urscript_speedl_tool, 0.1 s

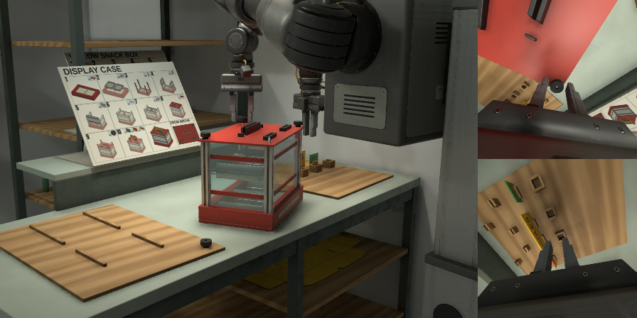R 226 308 1757, 0 100 0, 62 0 -78, 20. L 9 227 1539, 0 100 0, -99 0 12, 34. Base. Camera 454, 0 22 98, 100 0 0

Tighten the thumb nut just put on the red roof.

speedl(in_tool([0.000, 0.000, 0.000, 0.00, 0.00, 0.00]), a=5) # right
rq_move(208) # right
speedl(in_tool([-0.002, -0.002, 0.001, -0.02, 0.01, -1.98]), a=5) # left
rq_move(175) # left
set_base([0.000, 0.000, 0.00])
